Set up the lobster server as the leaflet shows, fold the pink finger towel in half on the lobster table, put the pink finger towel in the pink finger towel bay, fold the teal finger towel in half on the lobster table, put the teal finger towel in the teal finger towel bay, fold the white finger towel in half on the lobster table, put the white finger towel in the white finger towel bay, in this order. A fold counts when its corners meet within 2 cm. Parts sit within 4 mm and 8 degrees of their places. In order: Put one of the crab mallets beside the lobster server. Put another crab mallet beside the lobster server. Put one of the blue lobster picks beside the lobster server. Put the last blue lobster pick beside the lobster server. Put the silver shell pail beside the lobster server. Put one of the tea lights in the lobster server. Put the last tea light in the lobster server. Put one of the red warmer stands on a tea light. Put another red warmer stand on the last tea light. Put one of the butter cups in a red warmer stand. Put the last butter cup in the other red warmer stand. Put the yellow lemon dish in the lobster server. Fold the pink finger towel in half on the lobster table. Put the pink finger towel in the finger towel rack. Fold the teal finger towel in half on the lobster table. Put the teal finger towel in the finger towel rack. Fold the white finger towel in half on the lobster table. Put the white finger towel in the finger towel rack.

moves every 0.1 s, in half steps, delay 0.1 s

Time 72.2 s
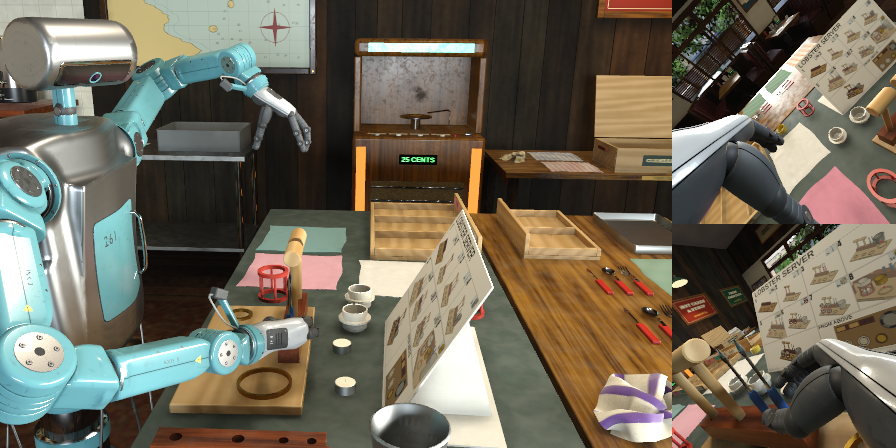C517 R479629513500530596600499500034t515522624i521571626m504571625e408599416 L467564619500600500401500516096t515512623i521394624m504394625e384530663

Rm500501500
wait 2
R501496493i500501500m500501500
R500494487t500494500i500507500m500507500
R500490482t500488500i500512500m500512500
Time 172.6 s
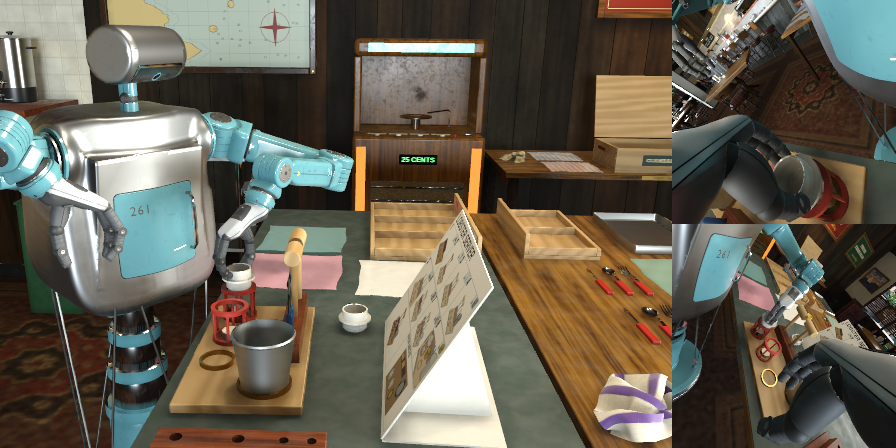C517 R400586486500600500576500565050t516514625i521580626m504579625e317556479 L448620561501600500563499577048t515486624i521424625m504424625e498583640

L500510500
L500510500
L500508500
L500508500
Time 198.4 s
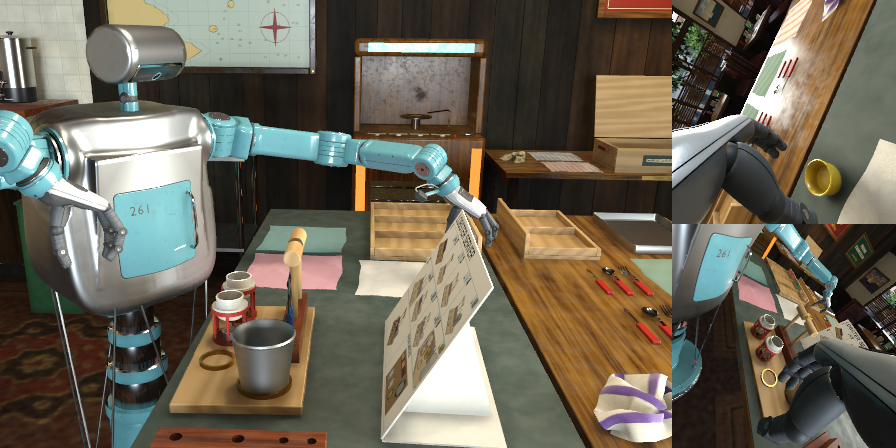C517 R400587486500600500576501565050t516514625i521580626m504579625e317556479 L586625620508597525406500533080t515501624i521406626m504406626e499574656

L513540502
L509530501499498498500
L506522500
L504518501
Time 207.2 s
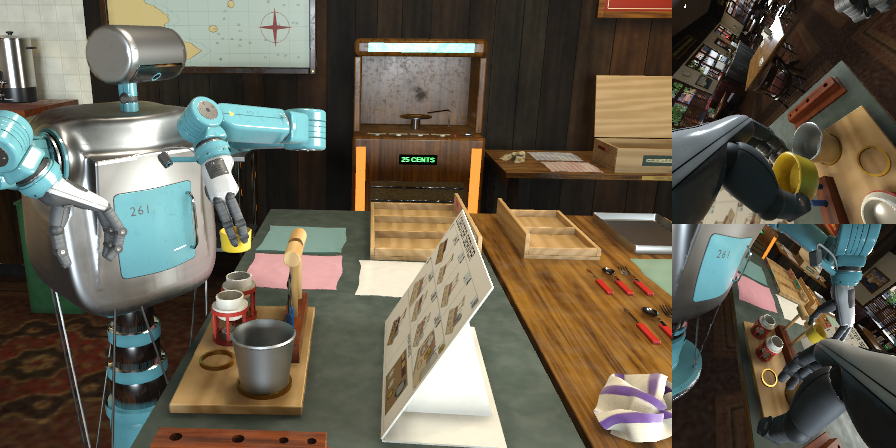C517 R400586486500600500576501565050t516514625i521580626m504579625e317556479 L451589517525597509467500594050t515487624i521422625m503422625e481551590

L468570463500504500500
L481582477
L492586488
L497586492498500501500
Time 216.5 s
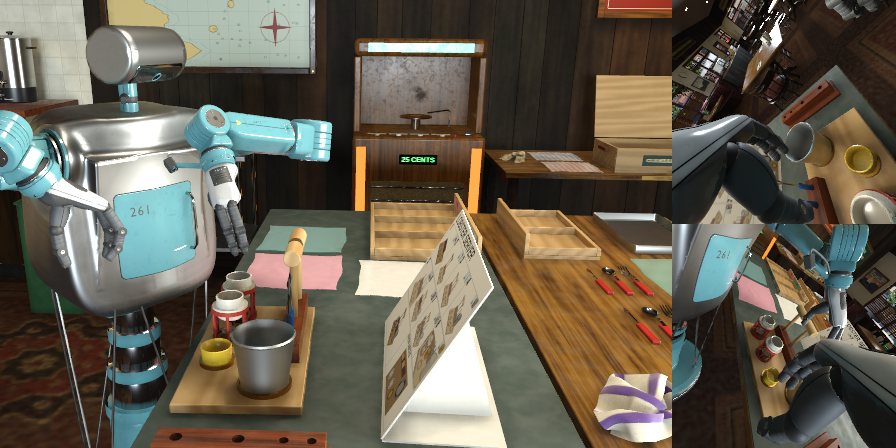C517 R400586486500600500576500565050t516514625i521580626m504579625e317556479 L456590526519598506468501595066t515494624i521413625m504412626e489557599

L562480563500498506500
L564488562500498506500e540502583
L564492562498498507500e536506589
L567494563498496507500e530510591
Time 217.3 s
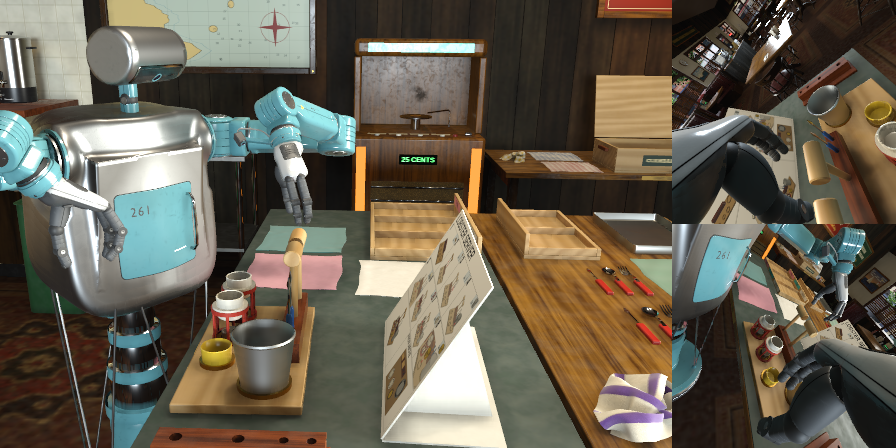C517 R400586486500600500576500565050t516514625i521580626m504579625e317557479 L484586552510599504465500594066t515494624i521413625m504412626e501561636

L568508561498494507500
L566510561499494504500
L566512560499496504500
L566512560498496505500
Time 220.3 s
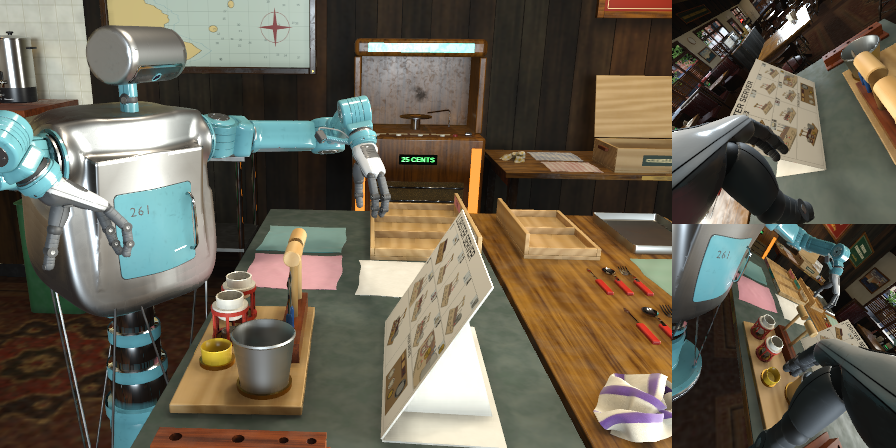C517 R401587487500600500575500566096t516488623i521602626m504606626e318557480 L519591584500600501457499590066t515494624i521413625m504412626e494566673

L499500504498500501500 B476518534
L499498511 B466525547
B458530557
B453532563
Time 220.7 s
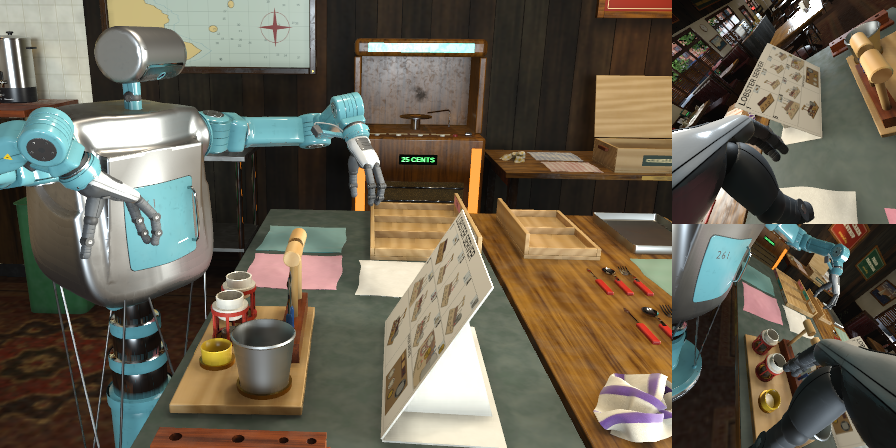C517 R412587508500600500566500575096t516488623i521602625m504606626e331557490 L515591621500600500445500583066t515494624i521413625m504412626e478566706

B452533565
B454532562
B459529556
B466523546
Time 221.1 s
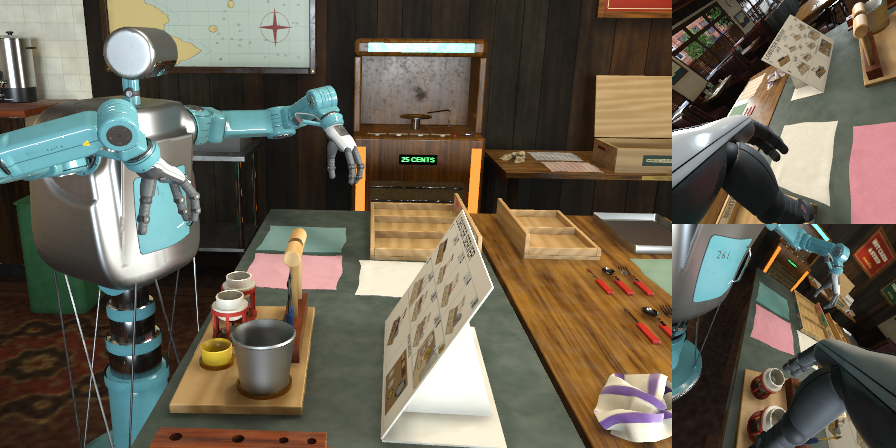C517 R422586542500600499550501587096t516488623i521602625m504606626e346557507 L501591672500600500430500571066t515494624i521413625m504412626e449566748

B476516533
B488509517
hold
hold
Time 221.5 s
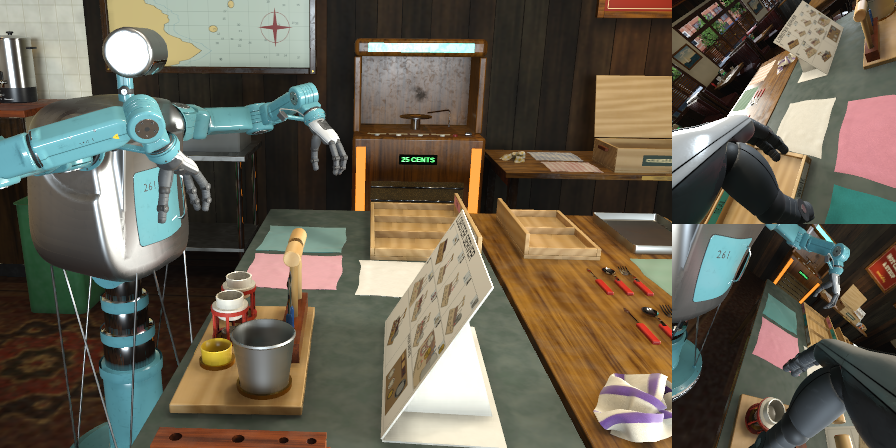C517 R423586553500600499544501590096t516488623i521602625m504606626e350557513 L494591688500600500425500567066t515494624i521413625m504412626e437566760

hold
hold
hold
hold
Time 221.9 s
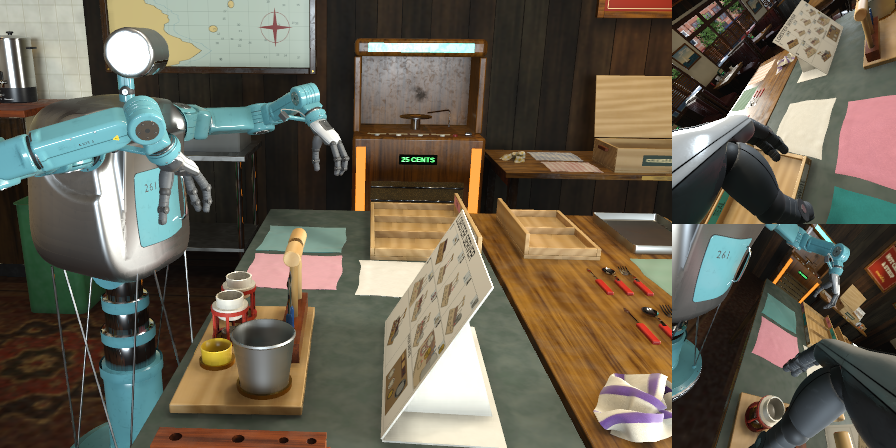C517 R423586552500600500544500590096t516488623i521602625m504606626e350557513 L495591687500600500425500567066t515494624i521413625m504412626e438566760

hold
hold
hold
hold
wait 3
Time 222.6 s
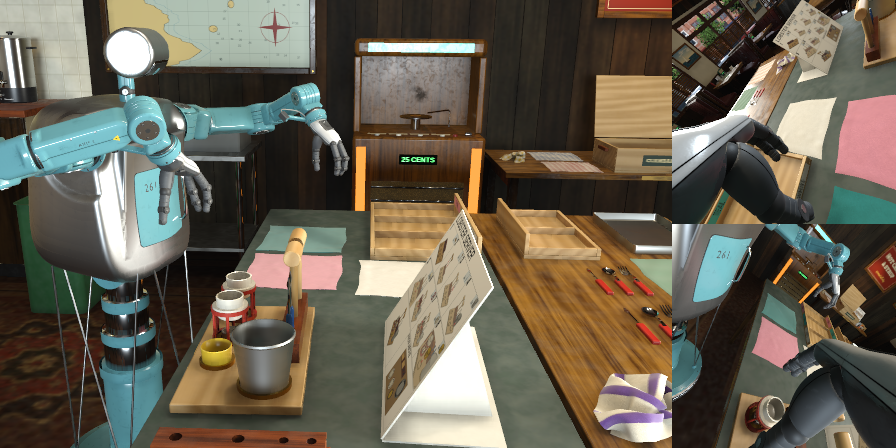C517 R423586552500600500544500590096t516488623i521603625m504606626e350557513 L495591687500600500425500567066t515494624i521413625m504412626e438566760

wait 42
B497499506
B488498520
B477495537
B469493551
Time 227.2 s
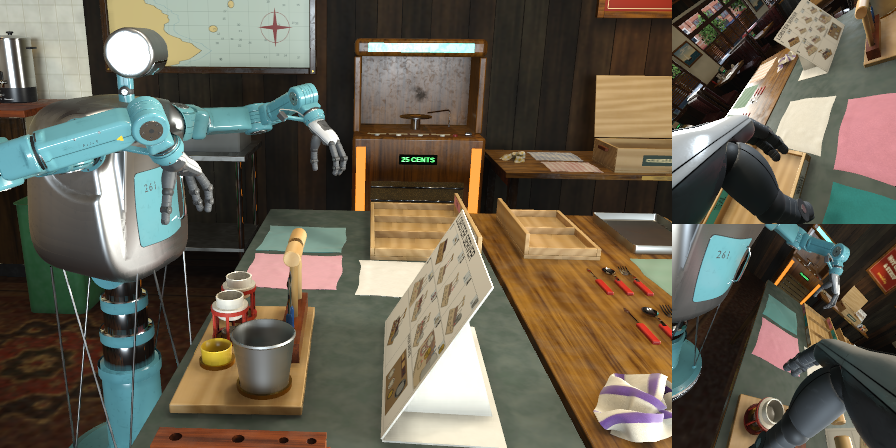C517 R425587555499600500541500591096t516488623i521603625m504606626e353557513 L490592693500600500423499563066t515494624i521413625m504412626e426566765

B466493557
B467493554
B474494543
B484497527
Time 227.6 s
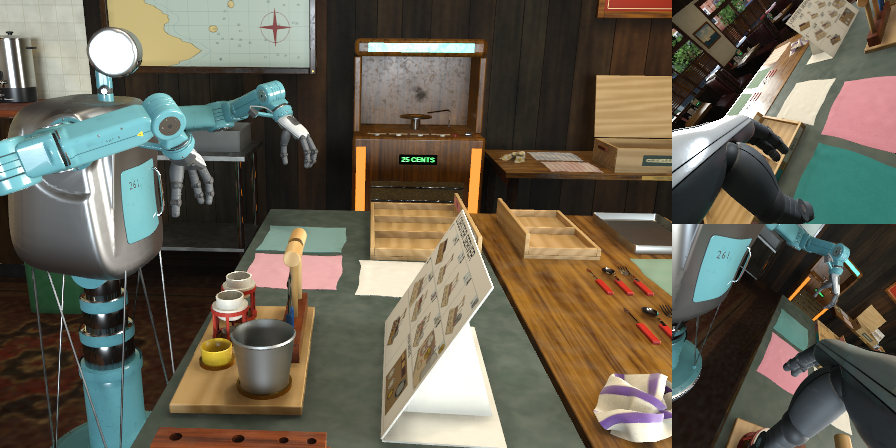C517 R424586569500600499525501597096t516488623i521603625m504606626e361557516 L465591716500600500413500550066t515494624i521413625m504412626e392566776

hold
hold
hold
hold
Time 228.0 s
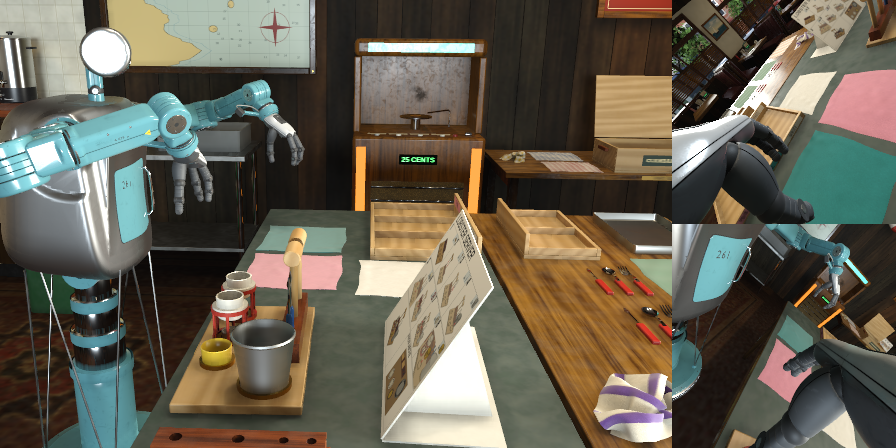C517 R424587571500600499522501598096t516488623i521603625m504606626e361557516 L461592719500600500412500547066t515494624i521413625m504412626e389566776

hold
hold
hold
hold
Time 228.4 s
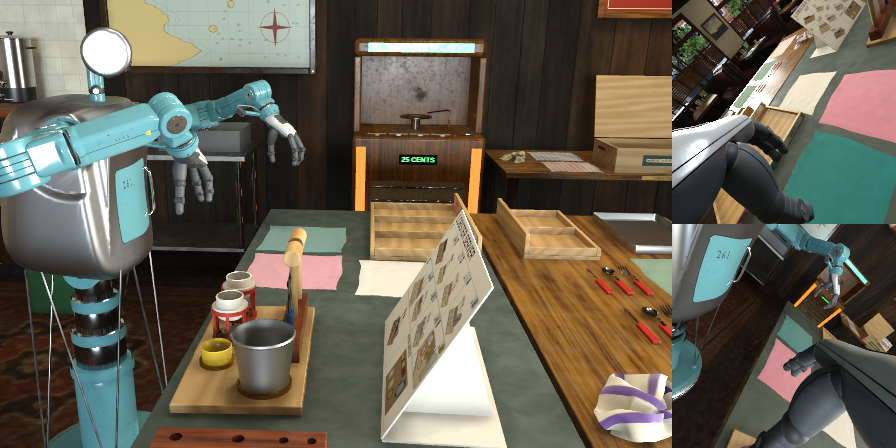C517 R424586571500600500522500598096t516488623i521603625m504606626e361557516 L461591719500600500412500547066t515494624i521413625m504412626e389566776

hold
hold
hold
hold
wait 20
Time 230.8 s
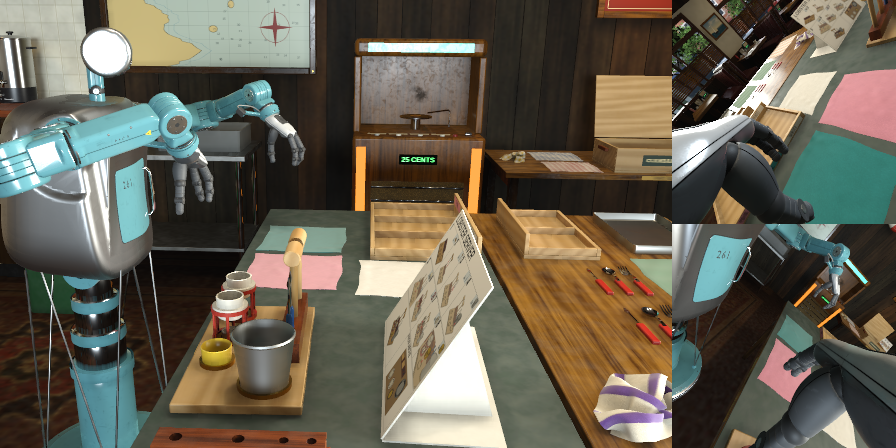C517 R424586571500600500522500598096t516488623i521604625m504606626e361557516 L461591719500600500412500547066t515494624i521413625m504412626e389566776

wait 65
R506504506500504500500t500508502i500497501m500497500 L502504492500498500500t500496500i500503500m500503500
R512508514500510500500t500513502i500491501m500492500 L505510483500496500500t500494500i500505500m500508500
R521512525500516500500t500516501i500489501m500489500 L508518473498494499500t500494500i500505500m500505500
R528516532500522500500t499512500i500490500m500489500 L511524466498492499500t500495500i500505500m500505500
R535520542500528500500t499509499i500491499m500488499 L512530455498490501500t500496500i500505500m500504500
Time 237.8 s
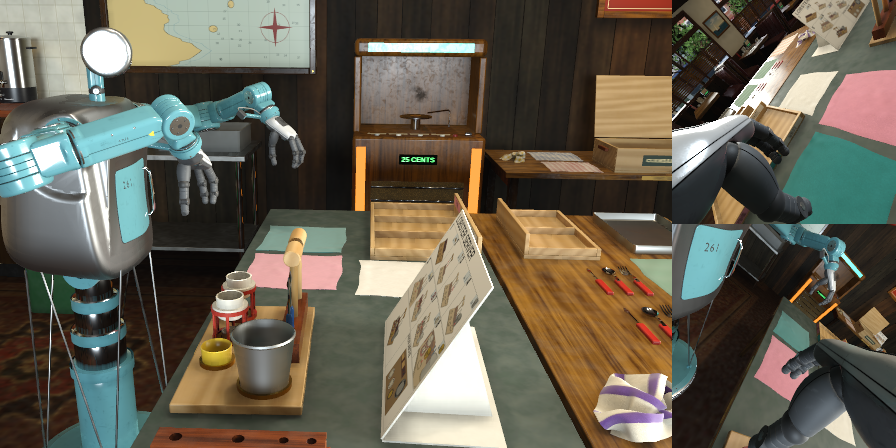C517 R427588575500600499530501595078t516502625i521594626m504597626e365556517 L462594715500600499410500544056t515488624i521418625m504418626e392567774

R542522548500534500500t500511500i500491500m500488500 L513536450497488501500t501500500i500501500m500501499
R545524551501536498500t500507500i501490500m500488500 L515536446498486499500t501496500i500503500m500502499
R544526553501536498500t500505500i501491500m500490500 L515536444496486499500t500499500m500502500
R545526551502534499500t500503500i500496500m500495500 L515538444496486499500t500498500i500502500m500501500
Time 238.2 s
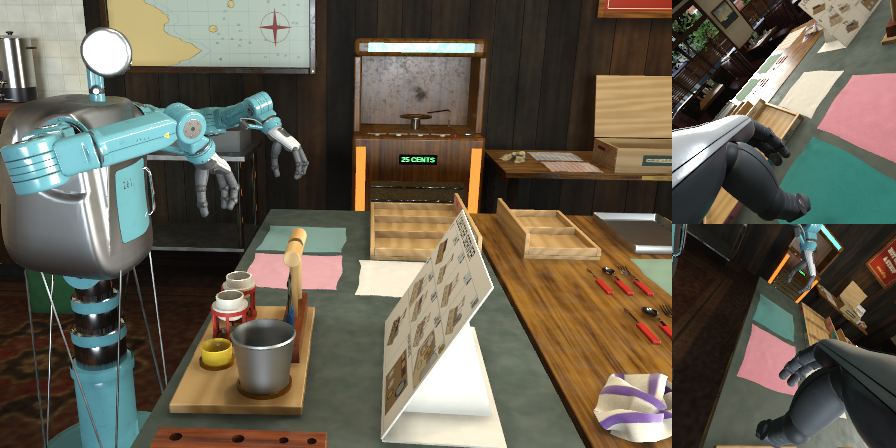C517 R436593585499600499553501585054t515513625i521582626m504582625e373556519 L465601704500600498407501535049t515485624i521421625m504421625e399572768

R545524551502534499500t500503500i500497500m500497500 L515538444498486499500t500493500i500505500m500503500
R545526551501536498500i500497500m500499500e552492527 L518538443498486499500t500498500i500501500m500501500
R545528551501536498500t500501500i500498500m500499500e555488532 L518536443496488499500t500501500i500499500
R544532549501536498500t500502500i500498500m500499500 L515536444496488499500m500499500
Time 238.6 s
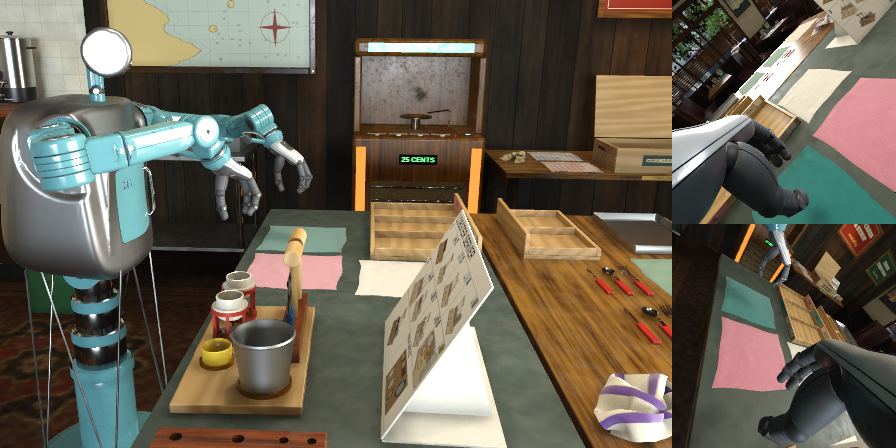C517 R445599596499600500573500569046t515516624i521577626m504578625e384554525 L469609692500600496403501526042t515481624i521425625m504424625e407577760

R543536545502536501500t500501500i500501500 L515536446498486499500t500502500
R543544538504536501500 L514540448498488499500
R542552534504536499500 L513544450498490499500e524520457
R540556533502536499500 L510548453498492499500
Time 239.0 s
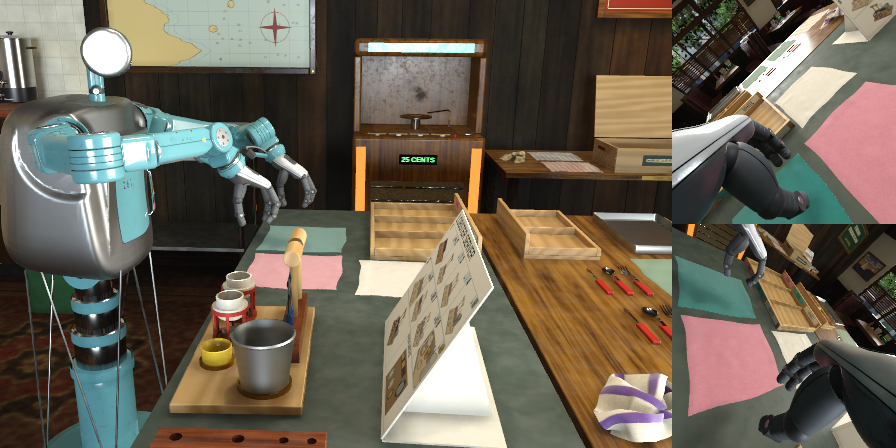C517 R455607605498600502588500548045t515517624i521577626m504577625e395556533 L472618680501600494401502517046t515484624i521423625m504423625e413582750

R540556533504536499500 L507552458498492499500
R538558533504534501500 L502558465
R537560530504534501500 L501558471
R535566530502534499500 L498552479
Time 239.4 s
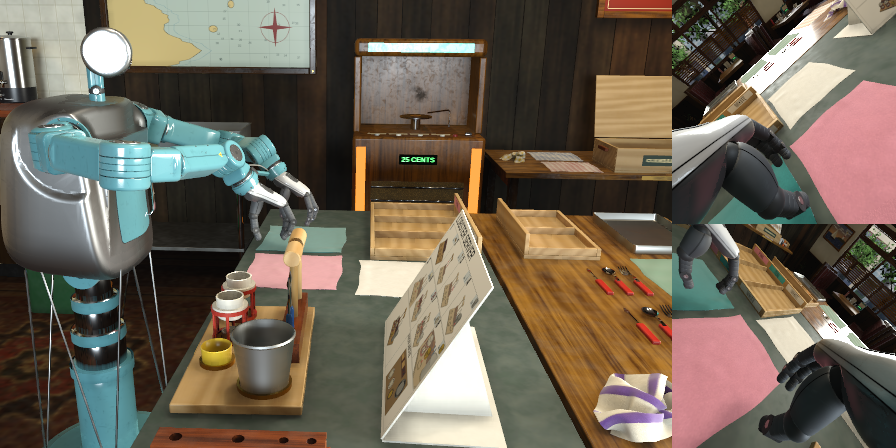C517 R463619613498600505597500524045t515517624i521578626m504577625e405563542 L473629672501600493401502512046t515484624i521423625m504423625e415588743

R532572526502532499500 L498544485
R519570519502524499500e522538538 L499538489
R510564509501516498500e511532524 L499532491
R503552505501510498500e505528516 L499524496
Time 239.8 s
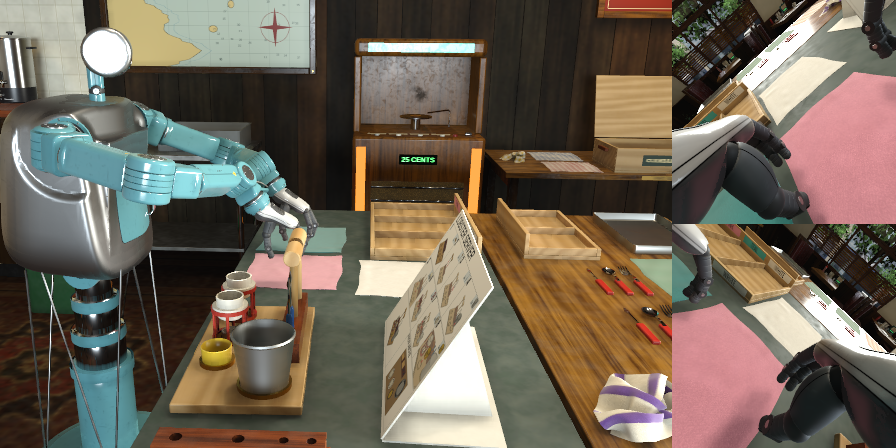C517 R468634618500600507600500504045t515517624i521578626m504577625e410571550 L473638669501600493401502512046t515484624i521423625m504423625e414592741

R499540504501506498500 L501520498
R499528502501504498500 L501518498
R500522500 L499516498
R500518500499502498500 L498514499
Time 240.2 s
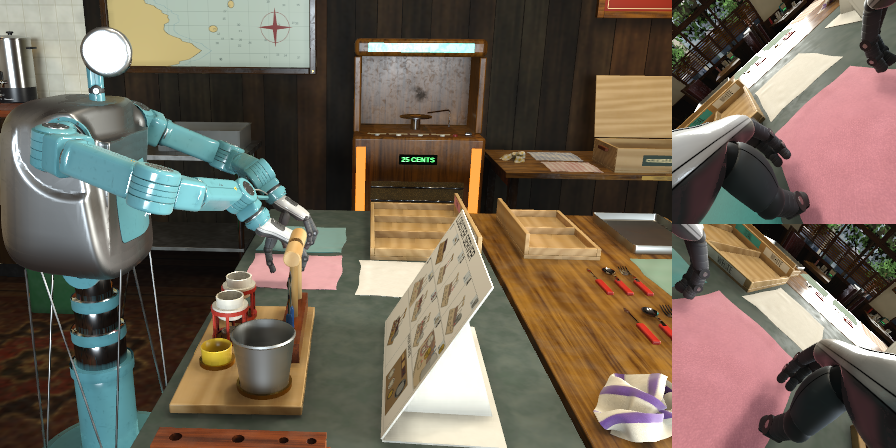C517 R469642619501600508600499499045t515517624i521578626m504577625e410575552 L473643668501600493401502513046t515484624i521423625m504423625e414594740

R499516502 L500510500
R499512502500502500500 L502508501
R502508501 L500506500
hold
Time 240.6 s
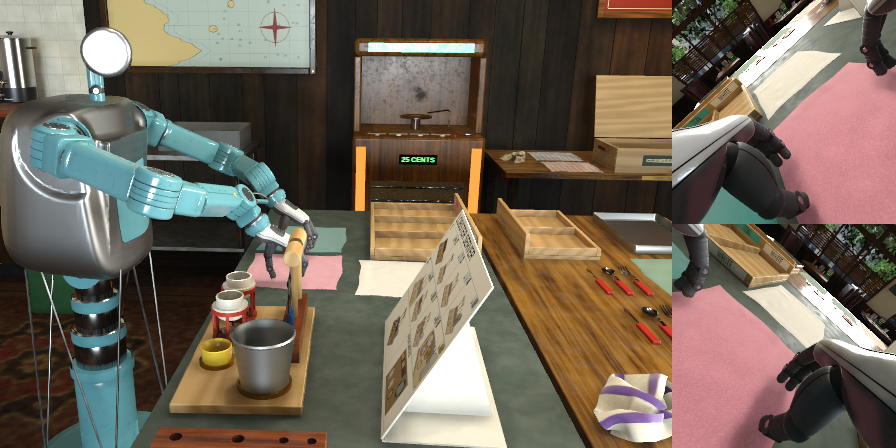C517 R469645619502600507600498498045t515517624i521578626m504577625e410577553 L473645668501600493401502512046t515484624i521423625m504423625e413595740

hold
hold
R500502500 L500504500
R500504500 L502508499
R500508500 L505510497
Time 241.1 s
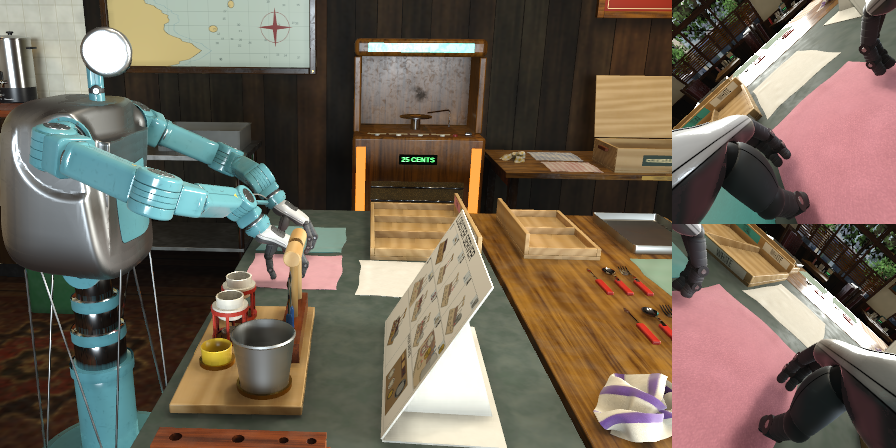C517 R469646619502600507600498498045t515517624i521578626m504577625e410578553 L473645668501600493401502512046t515484624i521423625m504423625e413595739

R502508501 L505510497
R502508501 L502510499
R500508500 L500508500
R500506500 L500506500
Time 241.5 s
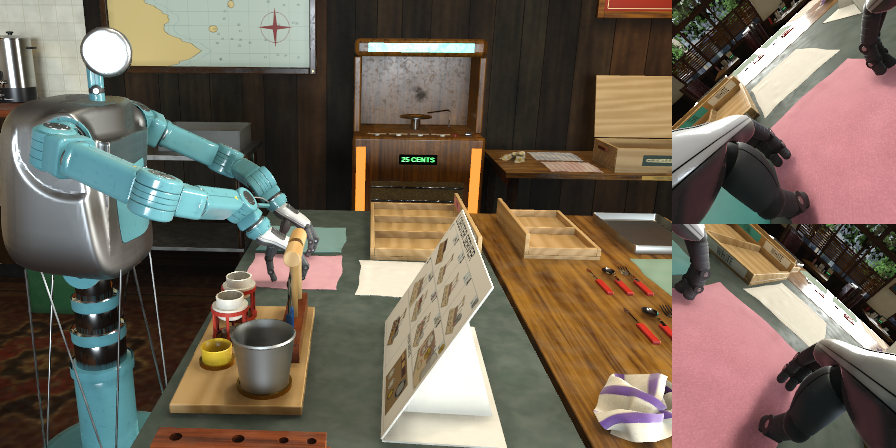C517 R469647619502600507600498498045t515517624i521578626m504577625e410579554 L474648668501600493401502513046t515484624i521423625m504423625e413596739

R500506500 L500504500
R500506500 L500504500
R500506500 L500506500
R500506500 L500508500
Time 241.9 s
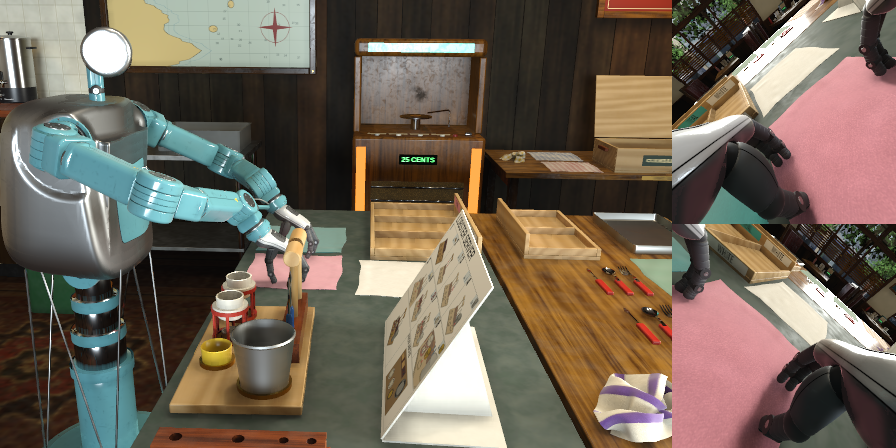C517 R469648619502600507600498498045t515517624i521578626m504577625e410579554 L474648667501600493401502513046t515484624i521423625m504423625e413597738

R500508500
Rt500499500m500501500
R500506500
hold
Lm500500501
L500506500
hold
Lt500499500
Rm500501501
